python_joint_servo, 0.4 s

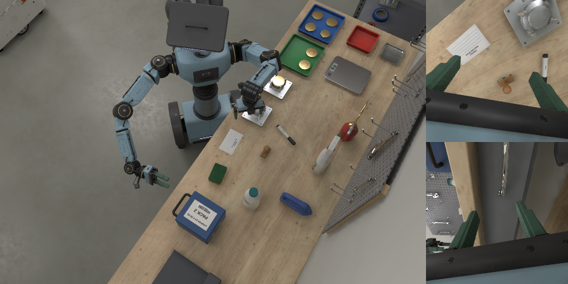R joints 89 52 -123 60 42 56 -52, 629 -322 811, 60 80 2, 22 -14 -97, 60. L joints 131 16 -99 54 122 -114 43, 476 136 1098, 0 0 -100, 0 100 0, 110. Torso joints 67. Camera 1256 -148 2656, -40 5 -92, 20 98 -3
right.servo_j([1.553, 0.899, -2.155, 1.041, 0.733, 0.983, -0.908])
right.gripper.move(0.060)
left.servo_j([2.285, 0.271, -1.734, 0.949, 2.129, -1.991, 0.742])
left.gripper.move(0.110)
torso.move(0.067)

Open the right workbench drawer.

right.servo_j([1.572, 0.908, -2.159, 1.058, 0.726, 0.972, -0.898])
left.servo_j([2.293, 0.253, -1.737, 0.907, 2.131, -2.010, 0.723])
torso.move(0.047)
